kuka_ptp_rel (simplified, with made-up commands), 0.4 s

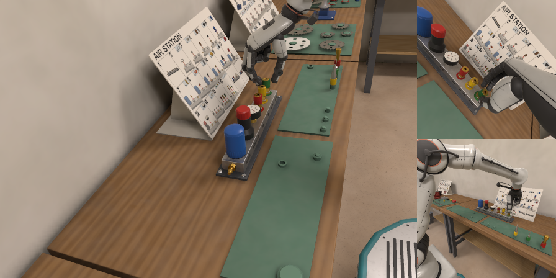R joints 25 14 86 13 64 -74, 664 -171 89, 0 -2 -100, 95 33 0, 28, tips 21 42 176, 34 91 178, 9 91 178, -14 57 93, -31 56 84. Torso joints 249. Base. Camera 396 801 598, 38 -72 -58, -92 -37 -13

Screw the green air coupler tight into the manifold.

PTP_REL {A1 2.00, A2 7.41, A3 -10.17, A4 -1.59, A5 18.13, A6 -24.33}
GRIP(19.5)
SET_thumb({thumb_x -0.3, thumb_y 3.0, thumb_z 0.0})
SET_index({index_x 0.0, index_y -3.5, index_z 0.0})
SET_middle({middle_x 0.0, middle_y -5.1, middle_z 0.0})
